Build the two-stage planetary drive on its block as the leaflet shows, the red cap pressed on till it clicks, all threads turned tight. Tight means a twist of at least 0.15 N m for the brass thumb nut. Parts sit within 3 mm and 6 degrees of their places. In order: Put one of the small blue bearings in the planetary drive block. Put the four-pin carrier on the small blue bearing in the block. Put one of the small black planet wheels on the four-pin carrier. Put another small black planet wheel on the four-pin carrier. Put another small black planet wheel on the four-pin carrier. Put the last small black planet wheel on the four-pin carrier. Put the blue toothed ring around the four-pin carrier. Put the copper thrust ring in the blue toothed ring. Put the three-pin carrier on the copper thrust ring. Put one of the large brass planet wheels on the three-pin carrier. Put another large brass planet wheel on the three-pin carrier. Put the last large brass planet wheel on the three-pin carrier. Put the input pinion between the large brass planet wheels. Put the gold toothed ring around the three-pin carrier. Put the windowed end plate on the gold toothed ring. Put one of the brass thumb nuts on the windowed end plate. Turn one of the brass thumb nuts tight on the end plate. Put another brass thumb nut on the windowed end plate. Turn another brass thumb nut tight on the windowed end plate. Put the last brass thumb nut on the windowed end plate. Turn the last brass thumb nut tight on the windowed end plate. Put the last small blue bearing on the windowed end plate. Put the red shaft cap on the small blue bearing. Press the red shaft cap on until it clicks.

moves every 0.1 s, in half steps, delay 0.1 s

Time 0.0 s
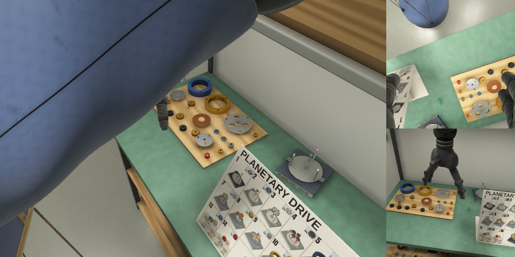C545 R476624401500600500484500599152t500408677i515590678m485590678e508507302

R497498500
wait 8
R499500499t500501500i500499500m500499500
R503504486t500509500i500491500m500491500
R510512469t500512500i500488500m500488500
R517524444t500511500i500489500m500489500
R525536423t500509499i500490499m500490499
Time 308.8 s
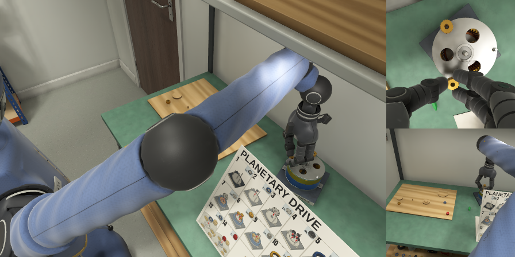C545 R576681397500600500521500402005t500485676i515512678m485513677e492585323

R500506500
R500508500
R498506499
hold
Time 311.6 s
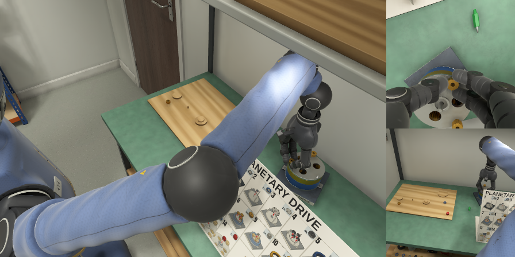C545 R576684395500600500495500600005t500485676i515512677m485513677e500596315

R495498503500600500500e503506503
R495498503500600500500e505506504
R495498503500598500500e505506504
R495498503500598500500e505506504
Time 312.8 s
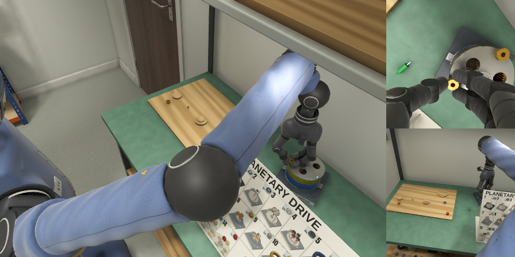C545 R576684396500600500597500476005t500485676i515512677m485513677e501597316

Rt500510496i500492497m500491497
Rt500504499i500497499m500496499
Rt500499500i500501500m500501500
Rt500498500i500502500m500502500
Rt500497500i500503500m500503500
Rt500496500i500504500m500504500
Rt500491500i500511500m500509500
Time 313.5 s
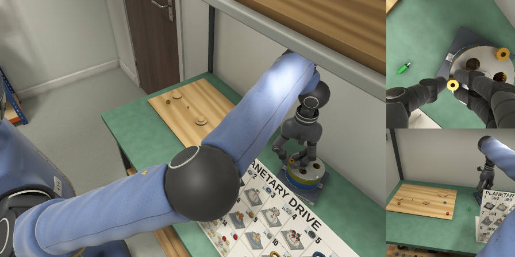C545 R576684396499600500597501476012t500482676i515515678m485517678e501597316

Rt500493500i500511500m500509500
Ri500508500m500506500
Ri500503500
R498496501501498498500t500499500
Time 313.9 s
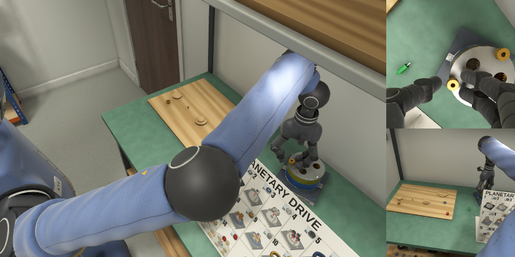C545 R576684396499600500597501476027t500475676i515525678m485525678e501597316

R496496499501470498500e483474514
R497496497500432500500e473460521
R494494498498410499500
R497496497500408500500
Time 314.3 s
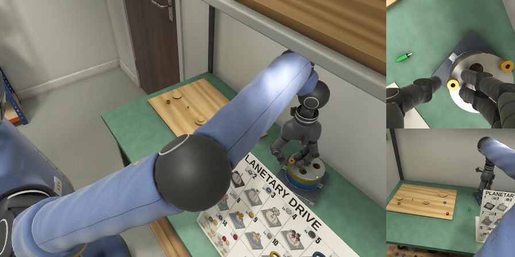C545 R575684396500600500599500517028t500474676i515525678m485525678e496591318

R499498496500412500500
R501496496500410500500
R501494496500406500500
R502490499500404500500
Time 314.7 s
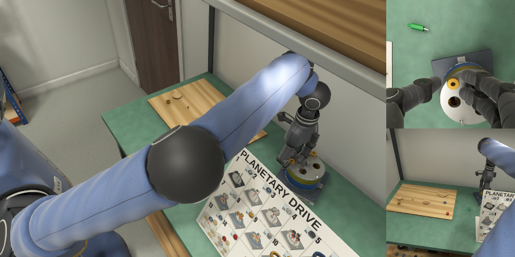C545 R576684395499600500567500574028t500474676i515525678m485525678e494587320

R504490499501406498500e498496512
R506490502501406498500e505504510
R506494502500406500500e509508511
R505492504498404499500e508506515
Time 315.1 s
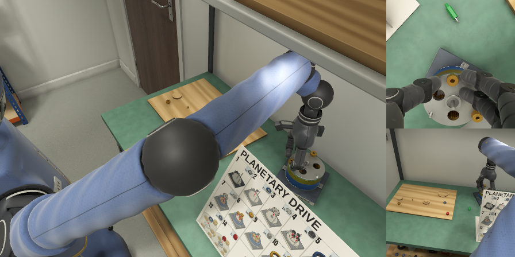C545 R578683395499600500505500600028t500474676i515525678m485525678e493586322

R502492507498402499500e506506514
R500494508500400500500e505506510
R498496508500400500500e506506508
R496496505501400498500e504504507
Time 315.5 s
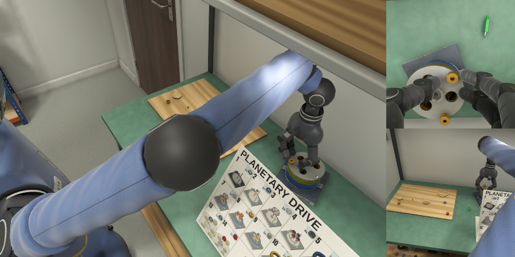C545 R578682396499600500438499578028t500474676i515525678m485525678e493586323

R494496506499398498500e504504507
R492496506498398499500e505504506
R492496506500400500500e505504506
R493498504500400500500e503504503
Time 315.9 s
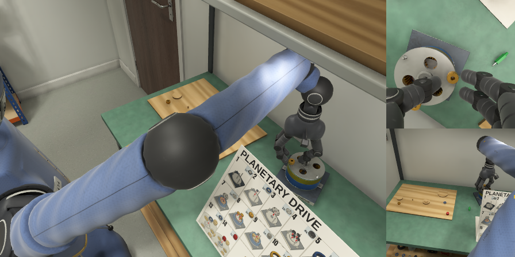C545 R578682398500600500401500516028t500474676i515525678m485525678e493586324

R491498502500398500500e504504501
R491496502500398500500e504502501
R491496502500400500500e502502499
R492496500500400500500e502504499
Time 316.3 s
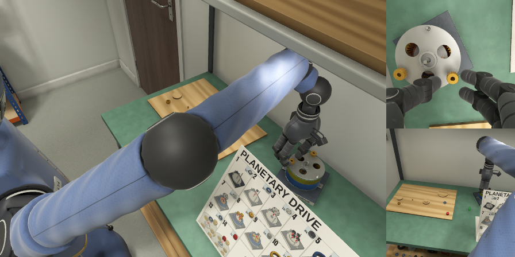C545 R576682398500600500416500446028t500474676i515525678m485525678e492585323

R490496497498398499500e503504497
R490498497498398499500e503504497
R492498498500400500500e503504497
R493498496500402500500e504506495
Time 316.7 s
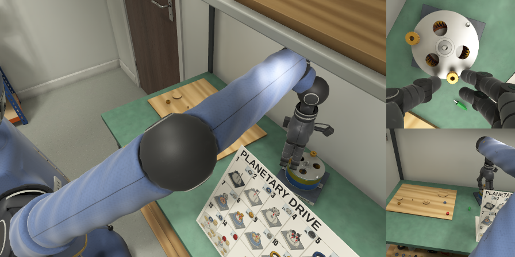C545 R575682397500600500474500403028t500474676i515525678m485525678e492585322

R495496494500402500500e504506495
R495496494500402500500e505506497
R497496495500404500500e505506497
R497496495500404500500e507506498
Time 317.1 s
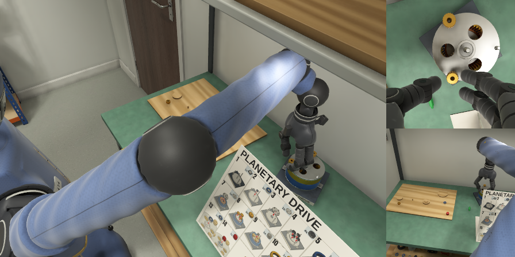C545 R575683396500600500544500410028t500474676i515525678m485525678e491585320

R499496496500404500500e506506500
R499496496498420499500e508508502
R499496498498458499500
R498496499500488500500
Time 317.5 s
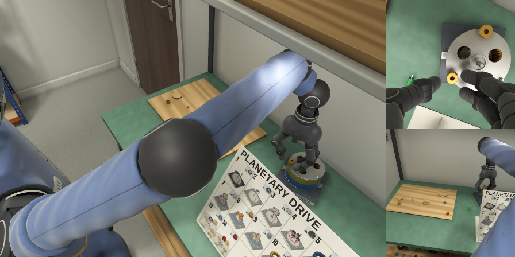C545 R575682395500600500583500445028t500474676i515525678m485525678e492585320

hold
hold
Rt500507500i500494499
Rt500509498i500491497
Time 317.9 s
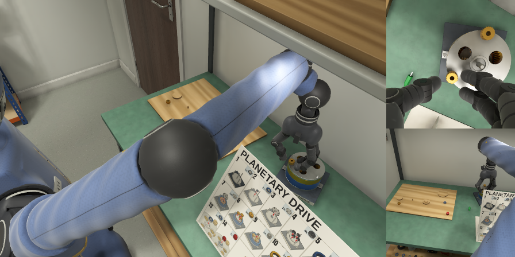C545 R575682395500600500584500445027t500475676i515524678m485525678e492585320

Rt500509498i500491497
Rt500510498i500491497
Rt500509498i500492497
Rt500508498i500492497
